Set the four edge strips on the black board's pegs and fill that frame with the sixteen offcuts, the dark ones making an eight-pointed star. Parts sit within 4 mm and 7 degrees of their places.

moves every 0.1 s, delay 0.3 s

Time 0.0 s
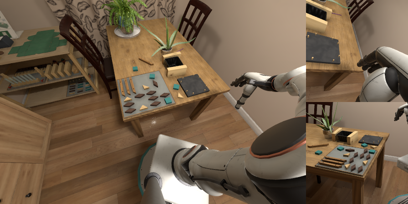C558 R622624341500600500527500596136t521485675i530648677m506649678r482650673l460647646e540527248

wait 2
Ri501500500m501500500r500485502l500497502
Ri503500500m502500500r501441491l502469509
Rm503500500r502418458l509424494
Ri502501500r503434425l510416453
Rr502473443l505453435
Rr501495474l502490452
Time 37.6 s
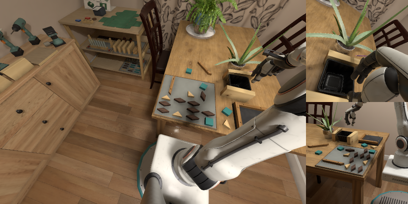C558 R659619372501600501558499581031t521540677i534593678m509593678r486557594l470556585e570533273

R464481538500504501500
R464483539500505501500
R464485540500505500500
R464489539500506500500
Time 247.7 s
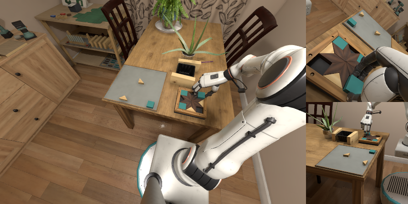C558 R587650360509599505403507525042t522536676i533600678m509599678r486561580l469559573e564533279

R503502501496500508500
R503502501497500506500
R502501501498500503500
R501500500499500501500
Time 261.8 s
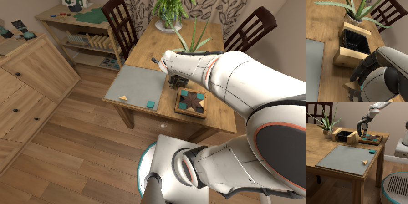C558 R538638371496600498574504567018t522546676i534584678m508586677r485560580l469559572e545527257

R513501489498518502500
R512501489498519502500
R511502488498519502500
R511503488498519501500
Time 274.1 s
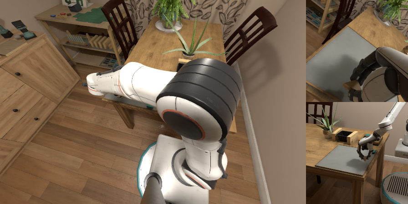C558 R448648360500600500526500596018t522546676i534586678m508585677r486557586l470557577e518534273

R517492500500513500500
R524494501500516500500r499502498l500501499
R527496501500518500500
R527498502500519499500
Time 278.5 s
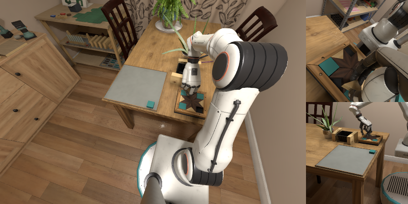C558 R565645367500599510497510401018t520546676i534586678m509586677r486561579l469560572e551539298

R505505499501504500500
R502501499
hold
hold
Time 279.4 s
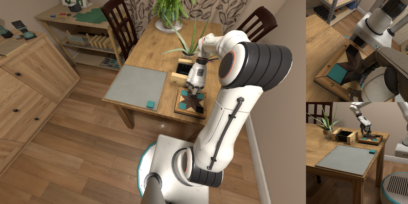C558 R574648367502599511476512404018t521546676i533586678m509586677r486561579l469560572e556541300

hold
hold
R501502499500502499500
R501505499499503499500t503516495i498489496
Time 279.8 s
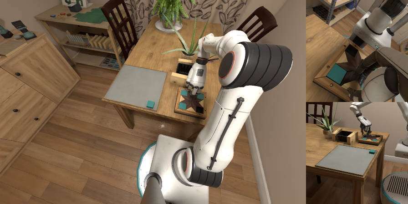C558 R573648367503599511475511404018t521546676i533586678m509586677r486561579l469560572e556541300

R501506499499502500500
R500504499500501500500
R500502498
R499500497
R499499497499500500500
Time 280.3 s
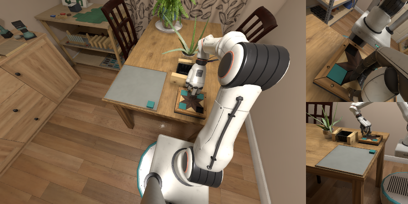C558 R574650367504599510472511405018t521546676i534585678m509585677r486561579l469560572e556542301

R499499497498500501500
R500501500495500502500
R501501502492500502500
R502502503492500502500
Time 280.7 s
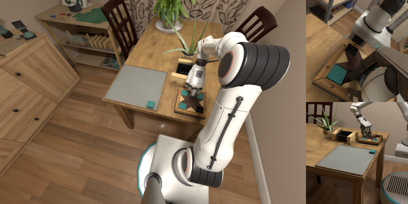C558 R573650366504599510472511405018t521546676i534585678m509585677r486561579l469560572e556542301

R502502502493500502500
R501501501495500501500
hold
hold
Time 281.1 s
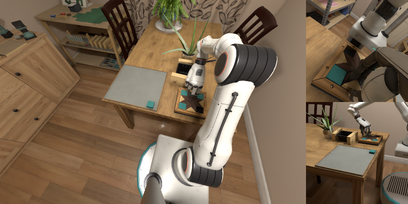C558 R573651367501600500472500404018t521546676i534585678m509585677r486561579l469560572e558546307

hold
Rt501508498i499494498m500497499
Rt501500500i500499500m500499500
Rt500499500i500501500m500501500
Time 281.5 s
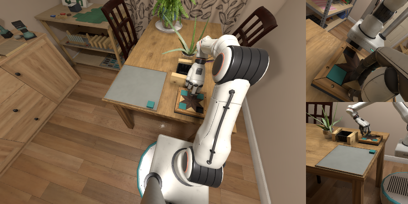C558 R574651367500600496472496404018t521546676i534586678m509585677r486561579l469560572e558549310

Rt500498500i499501500m500501500
Rt500497500i499502499m500502499
Rt500496500i500502499m500502499
Rt500492501i500507500m500507500r500500504l501497503
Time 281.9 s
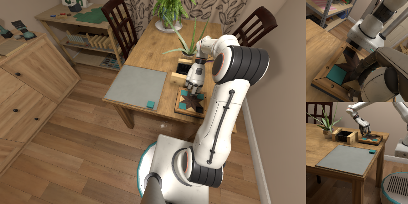C558 R574651367500600496472496404021t522545676i534588678m509587678r486561579l469560572e558549310

Rt500491501i500507500m500508500r500498505l500498504
Rt500491501i500504500m500504500r500497510l501497508
Rt500492501i500500501l500499505
Rt499493501i500499500m500499501r500500505
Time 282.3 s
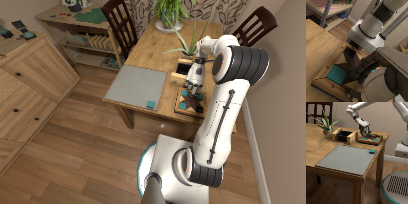C558 R574651367500600496472496404027t522543676i534592678m509591677r486560580l469559573e558549310

Rr500500503l501500502
Rr500500503l501500502
Rl501500502
Rt500496501r500500502l500500502
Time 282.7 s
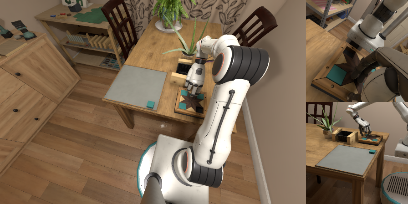C558 R574651367500600496472496404037t521537676i534595678m509595678r486558590l469556580e558549310

R500495499
R500485500l500499502
R493480498500496500500t500504500l501499501
R482486493501490500500t500505500
R472494490501485500500t500498500i500507501m500507500
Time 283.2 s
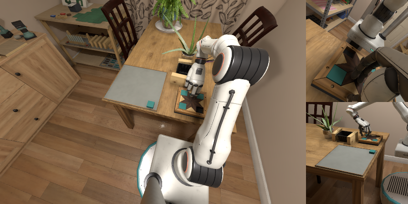C558 R574650367500600496472496404040t521533677i534595678m509595678r486557594l469556583e558549309

R468498490501482500500t500492500i500510501m500510500
R467499490501481500500i500508500
R467499489502482501500
R467499488501482501500
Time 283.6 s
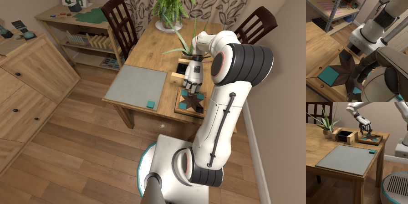C558 R567645365500600497485497401040t521536677i534597678m509596678r486557594l470555584e553544305

R467499488501482501500
R467499489500482501500
R468499489500482500500
R468499489500482500500
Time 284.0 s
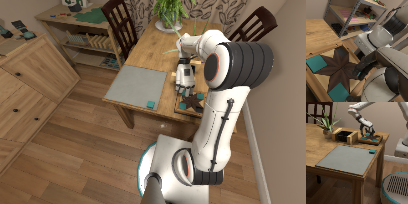C558 R552645361500600500513500401055t521528677i534604678m509604678r486557594l470555584e545540299

R468499488499482501500
R467499489499482501500
R467500490500482500500
R467500490500482500500
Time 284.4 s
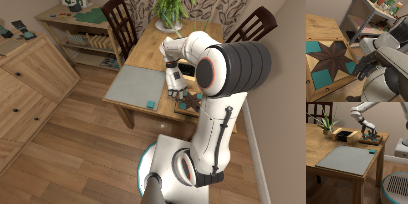C558 R538645356501600500540500408055t521528677i534605678m509605678r486557594l470555584e538537293

R467499489500481501500
R468499489500481501500
R470500489500482501500
R468501489500482501500
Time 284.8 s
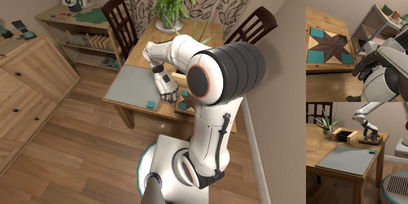C558 R523645352501600500564499423055t521528677i534605678m509605678r486557594l470555584e532536288

R467499490500482500500
R467500490500482500500
R469502491500483501500
R475505493500485501500
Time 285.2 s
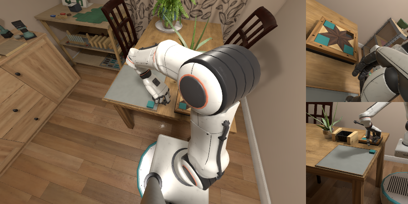C558 R509645348500600500583500444055t521528677i534605678m509605678r486557594l470555584e527535284

R482507494500489501500
R490506496500493501500
hold
hold
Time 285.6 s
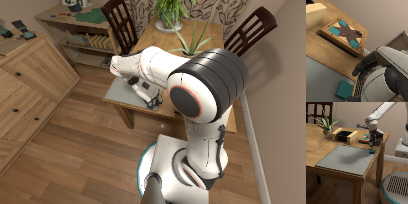C558 R496646344501600500595499468055t521528677i534605678m509605678r486557594l470555584e522535281

hold
hold
hold
R501500500
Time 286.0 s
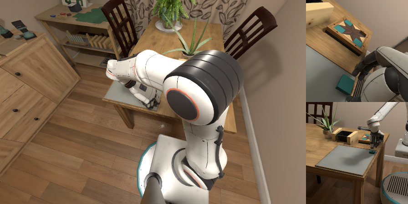C558 R493648344501600500596499474055t521528677i534605678m509605678r486557594l470555584e521535280

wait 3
R505503502
R510507505
R511511505
R509513504
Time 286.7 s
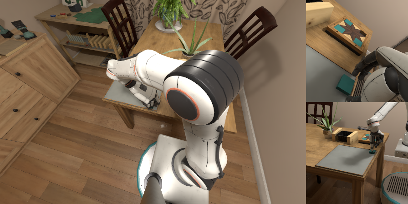C558 R493648344500600500596500473055t521528677i534605678m509605678r486557594l470555584e521535280

R505513502
R502511501
R501509500
R501508499
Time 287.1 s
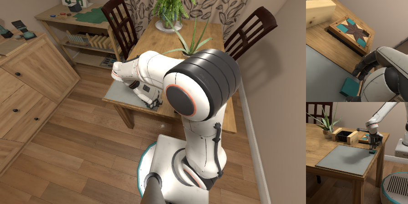C558 R497654346500600500596500473055t521528677i534605678m509605678r486557594l470555584e521536282

R501505499
hold
hold
Rt500505500i500497500m500497500
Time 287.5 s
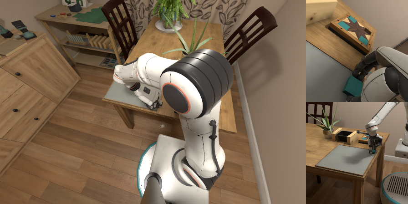C558 R497658346500600500596500473055t521528677i534605678m509605678r486557594l470555584e520537284

Rt500508500i500495500m500494500
Ri500495500
Rt500506500i500495500m500494500
R501498499t500504499i500498500m500498499
R500494499t501511497i499496499m500495498r500500497l500501498
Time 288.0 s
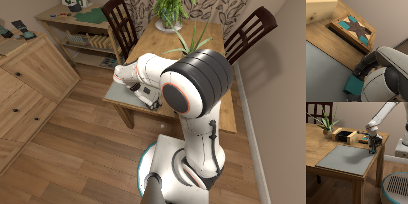C558 R497658346500600500596500473046t521534677i534601678m509600678r486557594l470555584e520537284

R500487500t501519495i499493498m499492497r500500496l501500496
R501478500t501520495i499491498m499491497r500500496l501501496
R502474499i499490498m500490497r500500496l501501496
R501482499m500490497r500500496l501501496
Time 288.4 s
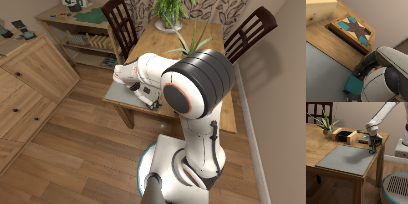C558 R497656346500600500596500473043t522535677i534600678m509599678r486557592l470556583e520537284

Rr500500496l500501497
Rr500501496l500501497
Rr499501496l500501497
R502498499
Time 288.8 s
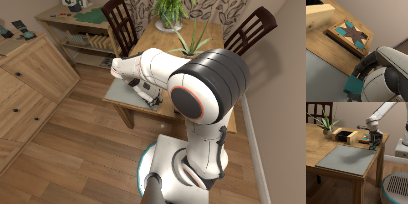C558 R497648346500600500596500473042t521536676i534599678m509599678r486557587l471557577e523535280

R510494498r500501497l500501497
R520490497
R533491494r500502498l500501499
R542494492
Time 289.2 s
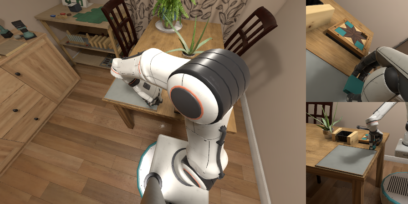C558 R498648346500600500596500473042t521536676i534599678m509599678r486558582l470558574e523535280

R546497491
R548499491r499502499
R549500492
R552499492
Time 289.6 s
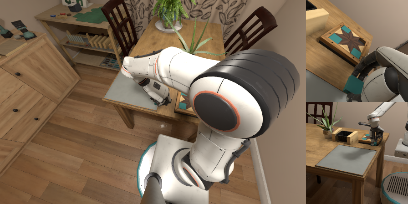C558 R513645343499600500596501474042t521536676i534599678m509599678r486560580l469559572e531531274

R552499492
R551499492499499498500
R551499492
R551498492498500497500
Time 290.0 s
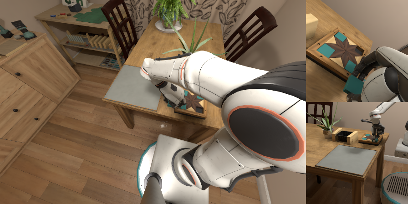C558 R531645340499600500596501474042t521536676i534599678m509599678r486561580l469559572e540528265

R551499492495501495500
R549500492493500493500
R546501493493500494500
R543501493494500495500
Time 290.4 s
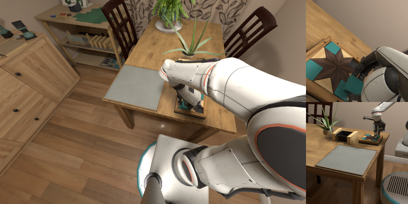C558 R556644337500600497597499475042t521536676i534599678m509599678r485561580l469559572e545527257

R532504495497500496500
R521506497499500496500
R511505498
hold
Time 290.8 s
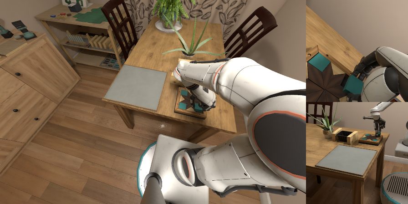C558 R575645333505599488597492475042t521536676i534599678m509599678r485561580l469559572e546527258

R500500500500500499500
hold
hold
hold
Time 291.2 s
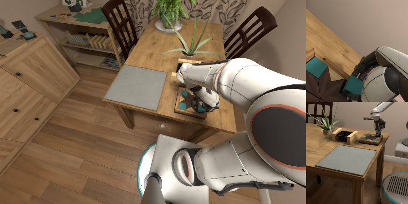C558 R579647332508599487596489475042t521536676i534599678m509599678r485561580l469559572e546527259

R501503499501500499500
R501507500502500499500
R500508500
R500506500
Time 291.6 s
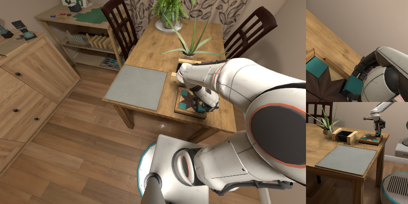C558 R579647333508599487596489475042t521536676i534599678m509599678r485561580l469559572e546527260

R500503501
R499501502
R499500502501500500500
R499500502502500501500
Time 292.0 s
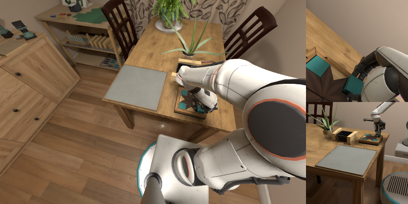C558 R579650333509599489596488475042t521536676i534599678m509599678r485561580l469559572e546527261

R500502500505500503500
R502502497507500504500
R503503496507500504500
R503503496506500503500
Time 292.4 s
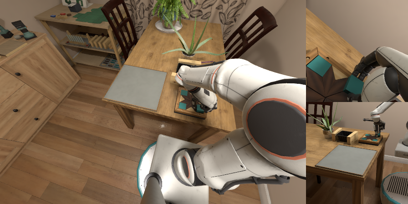C558 R579650334508599491596490475042t521536676i534599678m509599678r485561580l469559572e546527261

R502502497504500502500
hold
hold
hold
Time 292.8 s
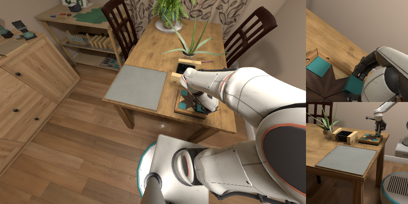C558 R579651333502600501597499474042t521536676i534599678m509599678r485561580l469559572e546527253

Rt501509498i499495499m500495498
Rt500499500i500499500m500499500
Ri500501500m500501500
Rt500499500i500502500m500502500
Rt500498500i500502500m500502500
Rt500497500i500503500m500503500
Rt500496500i500503500m500504500
Rt500495500i500501500
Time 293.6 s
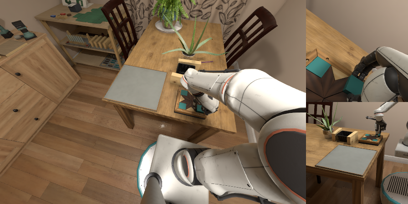C558 R579651333501600502597499474045t521534676i534601678m509601678r485561580l469559572e546527252

Rm500503500
Rt500496501
hold
hold
